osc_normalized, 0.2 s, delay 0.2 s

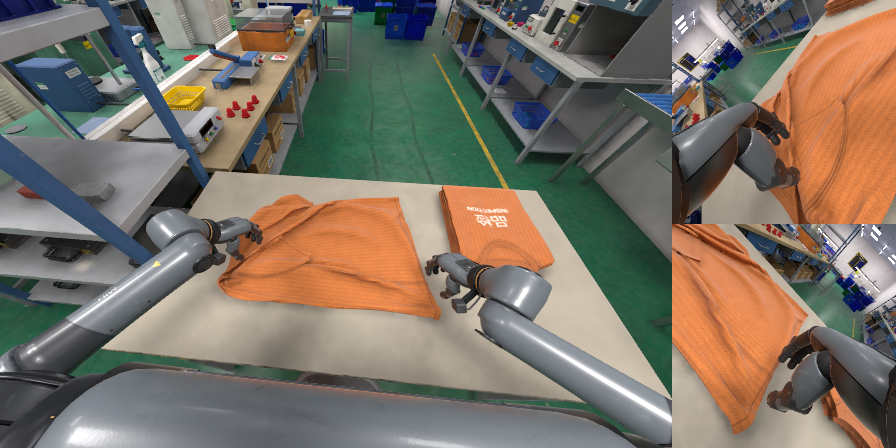R 392 -243 93, 0 0 -100, 96 28 0, 47, tips 17 15 124, 26 79 125, 6 79 125, -15 79 121. L 443 286 110, 0 0 -100, -92 38 0, 47, tips 17 -15 123, 26 -78 125, 6 -78 124, -15 -78 121. Base. Head 5 52. Camera 125 7 658, 61 5 -79, 9 -100 0

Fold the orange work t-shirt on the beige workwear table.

[0.046, 0.009, -0.010, 0.004, -0.012, -0.120, 0.02, 0.000, 0.000, 0.000, 0.000, 0.000, 0.000, 0.000, 0.000, 0.000, 0.000, 0.000, 0.000, 0.095, -0.092, -0.018, 0.010, -0.011, -0.075, 0.01, 0.000, 0.000, 0.000, 0.000, 0.000, 0.000, 0.000, 0.000, 0.000, 0.000, 0.000, 0.000, 0.000, 0.000, 0.000, 0.000, 0.000]
